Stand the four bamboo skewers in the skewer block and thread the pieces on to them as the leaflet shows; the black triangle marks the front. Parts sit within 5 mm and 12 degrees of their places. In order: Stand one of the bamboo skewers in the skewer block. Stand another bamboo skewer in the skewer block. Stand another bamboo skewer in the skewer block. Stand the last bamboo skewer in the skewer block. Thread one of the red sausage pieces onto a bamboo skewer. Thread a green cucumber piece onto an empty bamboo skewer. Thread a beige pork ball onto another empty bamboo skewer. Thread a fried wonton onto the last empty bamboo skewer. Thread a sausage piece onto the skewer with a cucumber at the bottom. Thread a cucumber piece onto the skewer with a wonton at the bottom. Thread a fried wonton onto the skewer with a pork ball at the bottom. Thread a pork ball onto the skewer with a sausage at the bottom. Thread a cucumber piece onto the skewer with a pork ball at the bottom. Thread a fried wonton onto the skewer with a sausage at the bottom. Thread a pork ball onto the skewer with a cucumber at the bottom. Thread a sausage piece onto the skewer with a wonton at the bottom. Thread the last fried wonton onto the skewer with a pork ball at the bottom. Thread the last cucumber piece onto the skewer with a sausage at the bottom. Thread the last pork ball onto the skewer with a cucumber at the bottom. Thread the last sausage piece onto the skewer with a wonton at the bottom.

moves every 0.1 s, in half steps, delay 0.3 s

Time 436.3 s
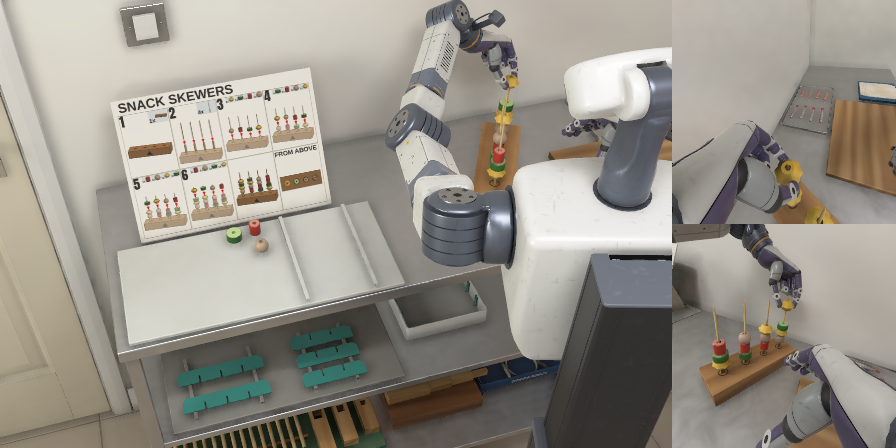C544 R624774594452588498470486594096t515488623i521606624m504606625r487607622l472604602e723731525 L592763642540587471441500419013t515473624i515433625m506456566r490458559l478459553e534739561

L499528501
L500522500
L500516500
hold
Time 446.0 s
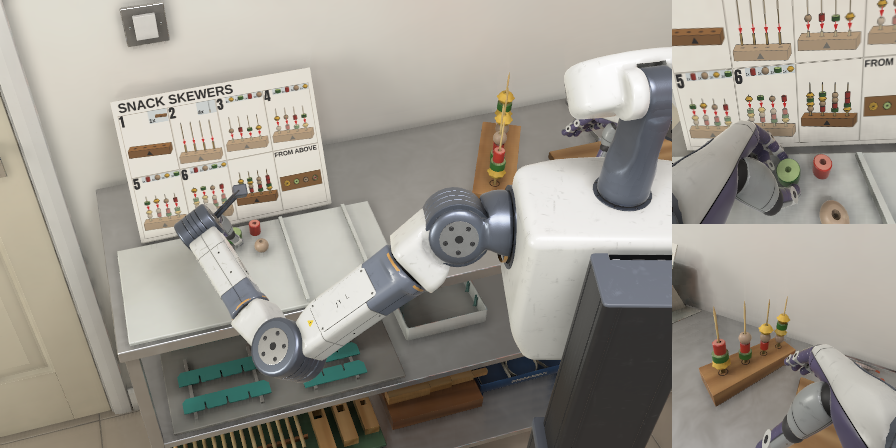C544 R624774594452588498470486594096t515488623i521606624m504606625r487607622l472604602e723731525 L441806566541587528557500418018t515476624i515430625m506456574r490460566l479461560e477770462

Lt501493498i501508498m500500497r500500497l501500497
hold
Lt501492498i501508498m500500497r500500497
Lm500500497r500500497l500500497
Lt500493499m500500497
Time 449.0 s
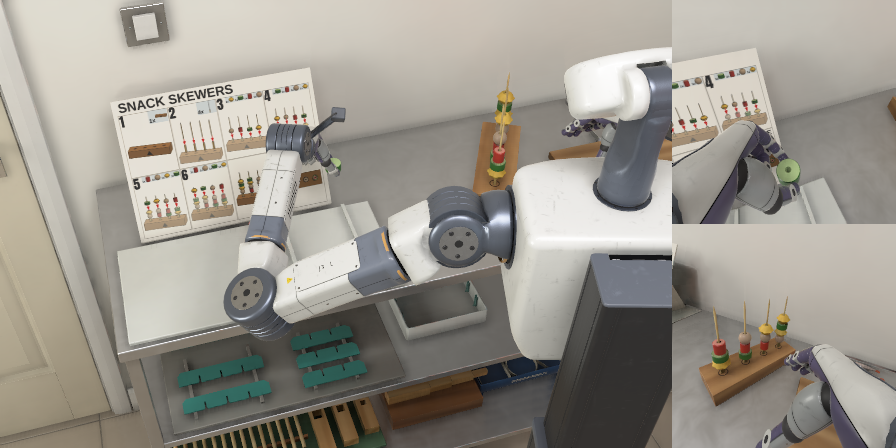C544 R624774594452588498470486594096t515488623i521606624m504606625r487607622l472604602e723731525 L496773585547587514528500404015t515474624i515433625m506455565r489458558l478459552e466756476

L571476542501514499500
L571474544501514499500
L571472547500514500500
L569472550500514500500
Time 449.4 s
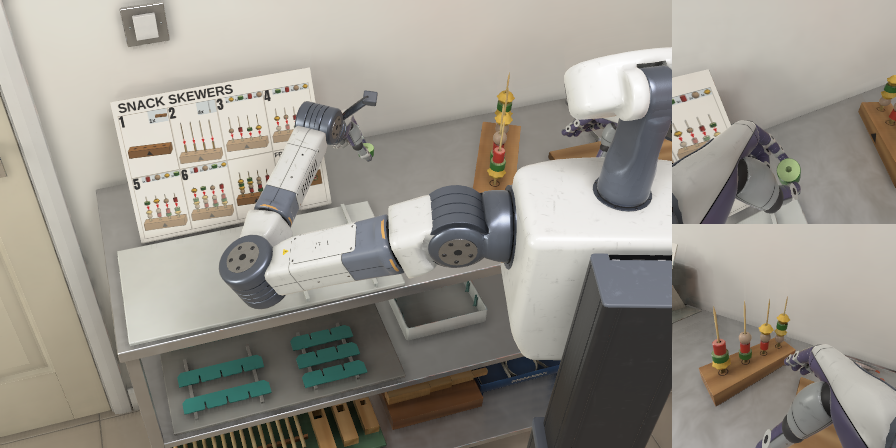C544 R624774594452588498470486594096t515488623i521606624m504606625r487607622l472604602e723731525 L513769592548587509518500402015t516474625i515433625m506455565r489458558l478459552e464750489

L569474553500514500500
L570476554501514499500t500492498
L570476551501514499500
L570476551500514500500
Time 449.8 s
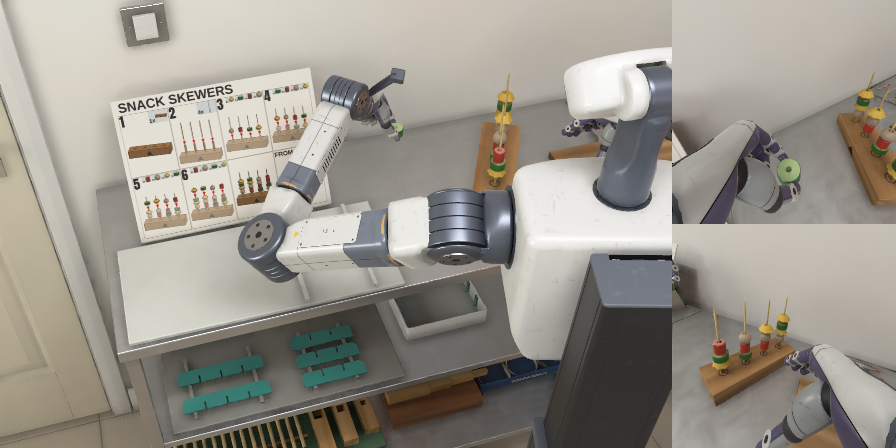C544 R624774594452588498470486594096t515488623i521606624m504606625r487607622l472604602e723731525 L528763602549587504507500400015t516474625i515433625m506455565r489458558l478459552e471755507

L571476550500512500500
L573478549500512500500
L574480544500512500500
L577480541501512499500
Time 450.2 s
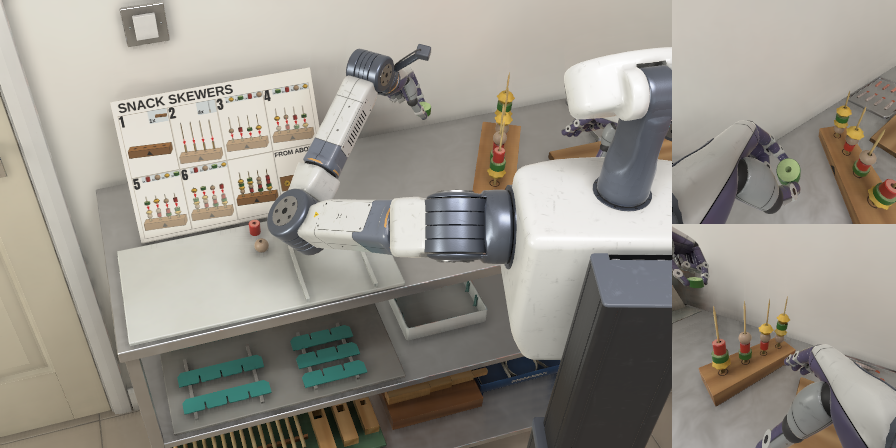C544 R624774594452588498470486594096t515488623i521606624m504606625r487607622l472604602e723731525 L543758613550587498496500400015t515474625i515433625m506455565r489458558l478459552e483757526

L578480537503512500500
L578480534501512501500
L574486530500510500500
L564492520500506500500
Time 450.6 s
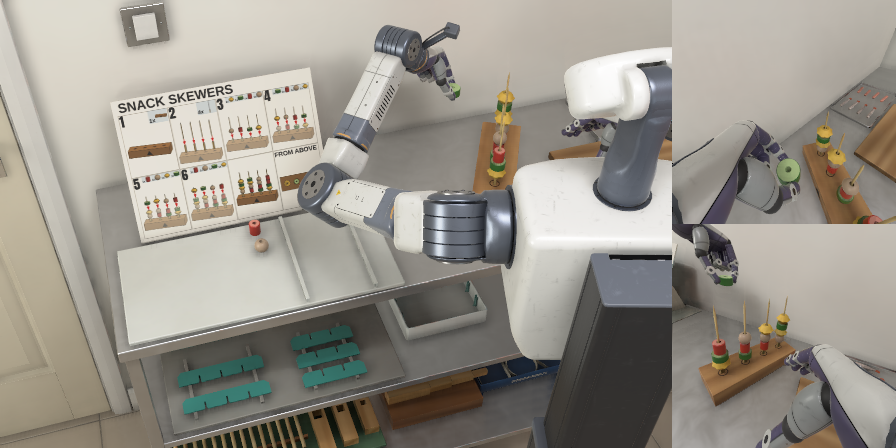C544 R624774594452588498470486594096t515488623i521606624m504606625r487607622l472604602e723731525 L559753623550587493487500401015t515474625i515433625m506455565r489458558l478459552e496755540

L551498511
L538502501
L527504495501500499500
L518502493
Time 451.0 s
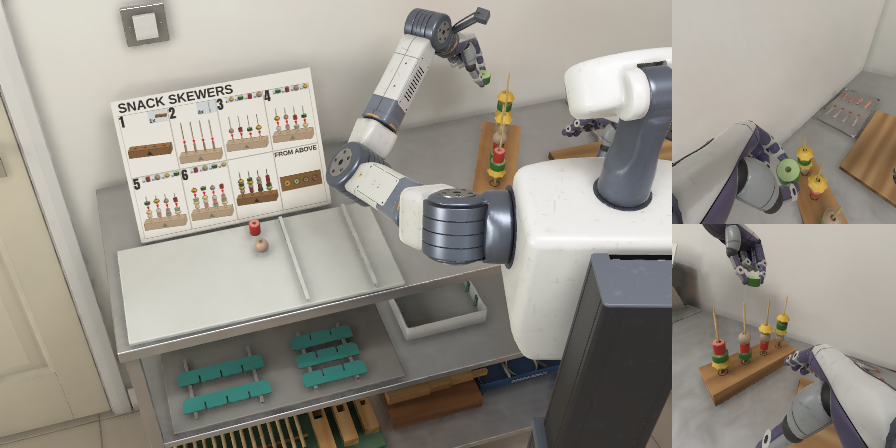C544 R624774594452588498470486594096t515488623i521606624m504606625r487607622l472604602e723731525 L575750629548587489479499402015t515474625i515433625m506455565r489458558l478459552e508751550

L507502496
hold
hold
hold
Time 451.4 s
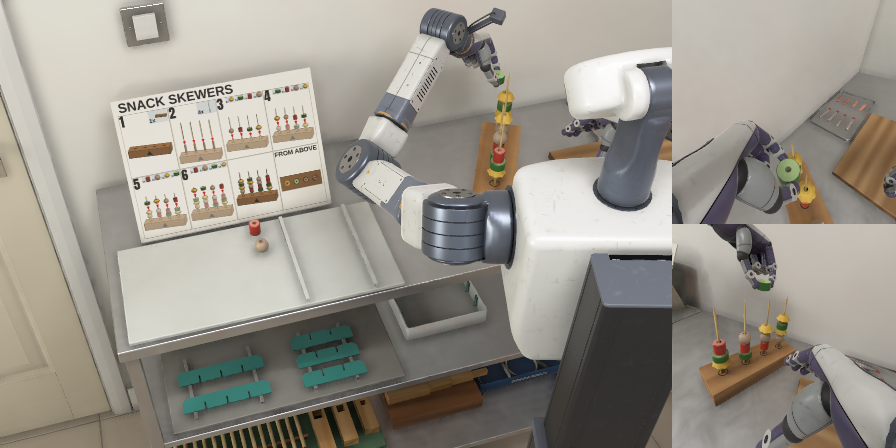C544 R624774594452588498470486594096t515488623i521606624m504606625r487607622l472604602e723731525 L582751629549587490479500402015t515474625i515433625m506455565r489458558l478459552e511751551

L506500500
L513500498
L517500497
L521502495
L521502495
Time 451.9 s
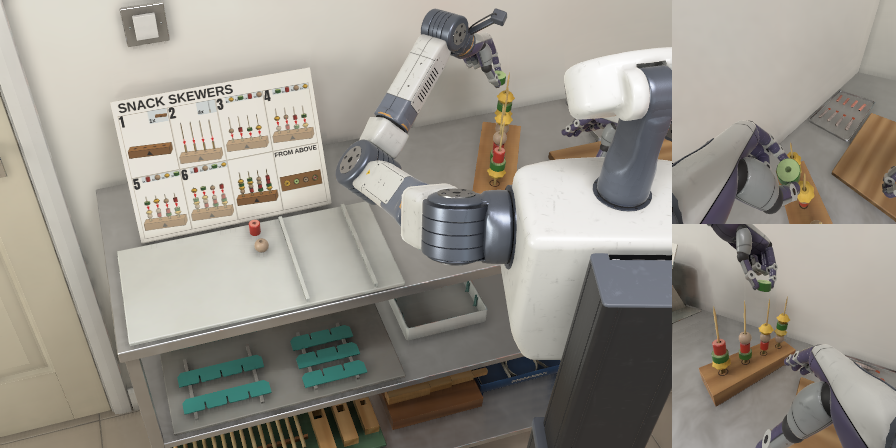C544 R624774594452588498470486594096t515488623i521606624m504606625r487607622l472604602e723731525 L582751629549587490479500402015t515474625i515433625m506455565r489458558l478459552e512752551

L516502496
L510504498
L506508500
L503510500
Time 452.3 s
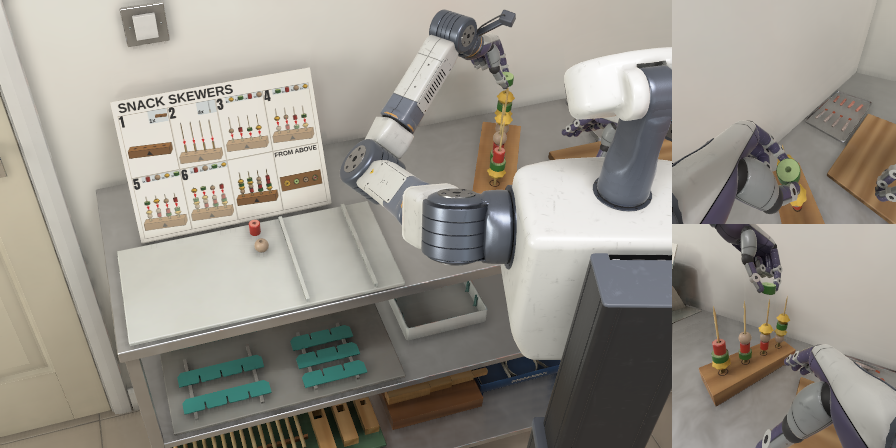C544 R624774594452588498470486594096t515488623i521606624m504606625r487607622l472604602e723731525 L586751628549587490479500402015t515474625i515433625m506455565r489458558l478459552e514752552

L501510499
L499512499
L499514499
L500514500
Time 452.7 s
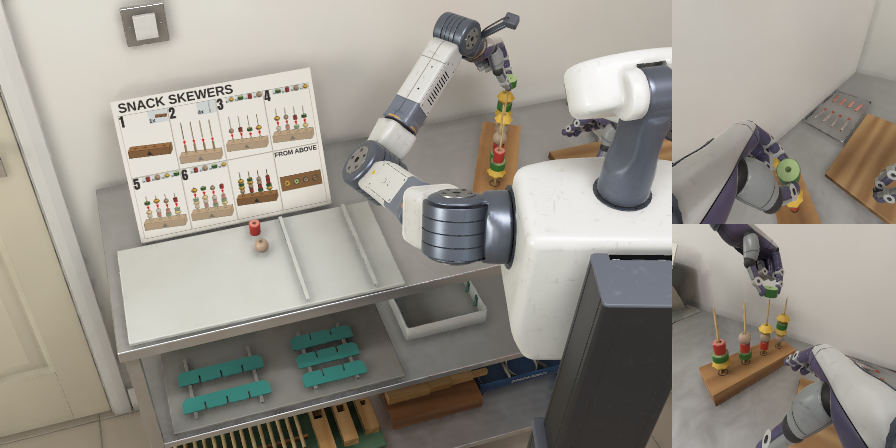C544 R624774594452588498470486594096t515488623i521606624m504606625r487607622l472604602e723731525 L588753628549587490479500402015t515474625i515433625m506455565r489458558l478459552e514753551

L501512501
L501512501
L500512500
L500512500
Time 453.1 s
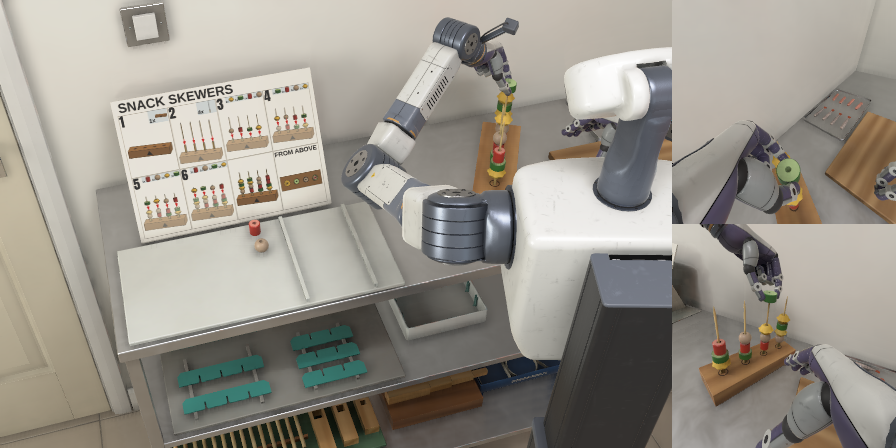C544 R624774594452588498470486594096t515488623i521606624m504606625r487607622l472604602e723731525 L588755628549587490479500402015t515474625i515433625m506455565r489458558l478459552e514754551

L499512501
Lt499492498
hold
hold
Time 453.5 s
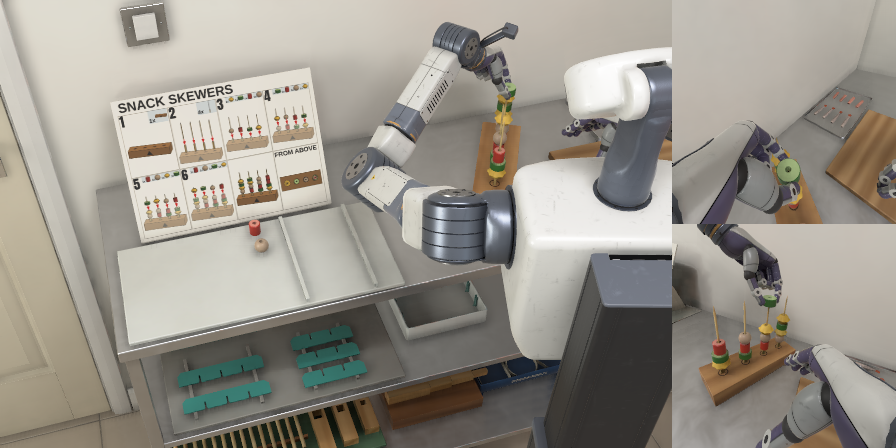C544 R624774594452588498470486594096t515488623i521606624m504606625r487607622l472604602e723731525 L588758628549587490479500402015t515474625i515433625m506455565r489458558l478459552e514756550

L500506500
L500516497
L500528497
L501534499
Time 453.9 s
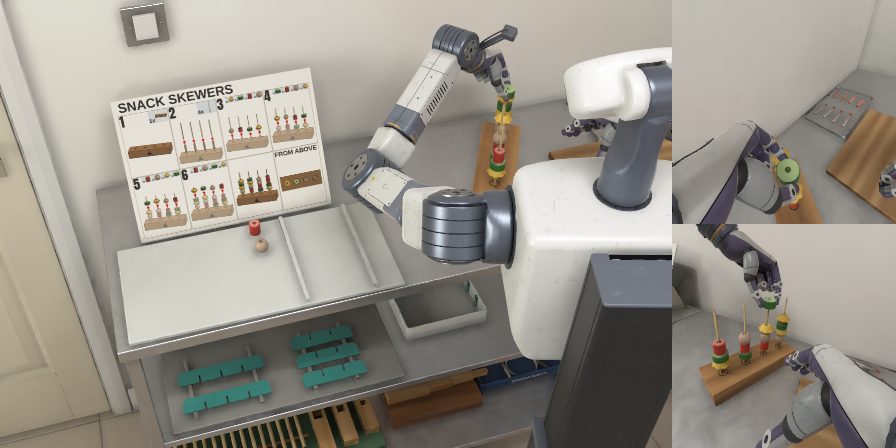C544 R624774594452588498470486594096t515488623i521606624m504606625r487607622l472604602e723731525 L588759628549587490479500402015t514474624i515433625m506455565r489458558l478459552e514756550

L500536500
L501536499
L500528500t502492498i501507499
L500518500
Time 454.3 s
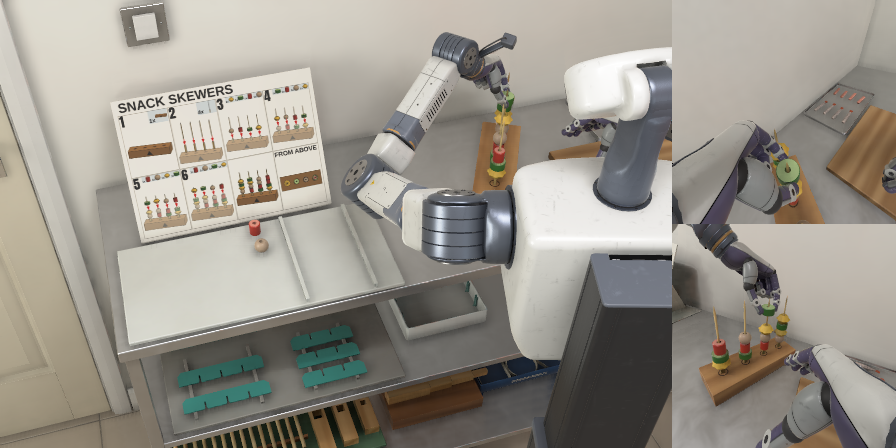C544 R624774594452588498470486594096t515488623i521606624m504606625r487607622l472604602e723731525 L588764628549587490479500402015t514474624i515433625m506455565r489458558l478459552e514759548

L499510499
hold
hold
hold
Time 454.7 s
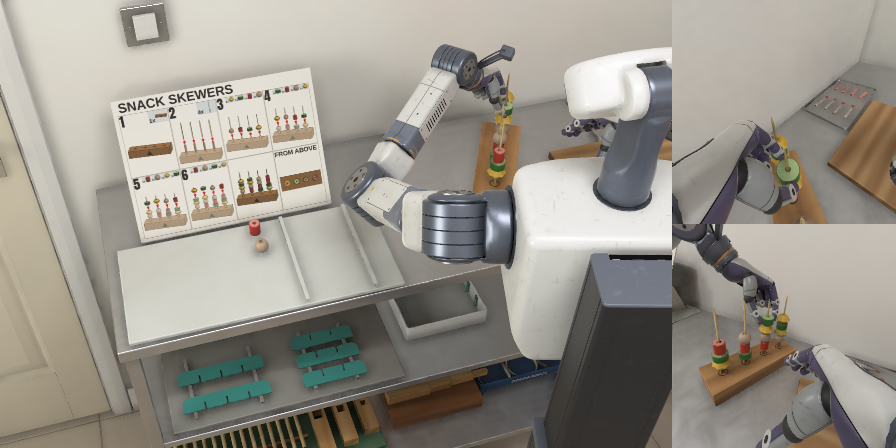C544 R624774594452588498470486594096t515488623i521606624m504606625r487607622l472604602e723731525 L588770627549587490479500402015t514473624i516432626m506455565r489458558l478459552e514761546

hold
Lt501495499i500506499
L500500500t500498500i500502500
Lt500501500i500499500
Lt500503500i501497500
